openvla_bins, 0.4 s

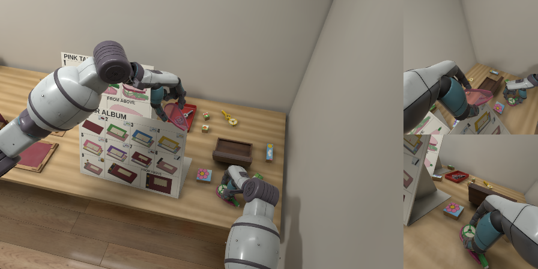R 88 208 1078, -35 56 75, 5 -79 61, 22, tips 22 29 152, 22 87 155, 9 56 78. L -93 -78 891, 18 73 66, -69 57 -44, 31, tips 21 -22 153, 22 -91 155, 8 -56 78. Base. Camera 1007, 1 -61 -79

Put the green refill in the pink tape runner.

128 128 128 128 128 128 80 127 119 129 127 136 128 128 126 135 128 128 128 128 128 128 33 128 128 128 128 128 128 128 128 128 128 128 128
